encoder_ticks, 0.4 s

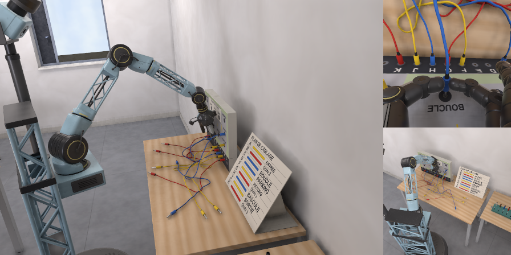R joints -21 41 -32 94 37 38 -99, 853 -6 149, 29 1 -96, 30 95 10, 6, tips 0 -16 158, 30 95 176, 0 12 161, -30 96 176. Torso joints 471. Base. Camera -82 -1439 888, 45 81 -37, 86 -51 -7
1805,2517,1683,3113,2464,2478,919,6,0,-16,158,30,95,176,0,12,161,-30,96,176,471,0,0,2048

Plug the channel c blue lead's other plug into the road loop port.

1828,2506,1714,3123,2469,2439,854,0,0,-3,149,30,95,176,0,-8,147,-30,95,176,471,0,0,2048
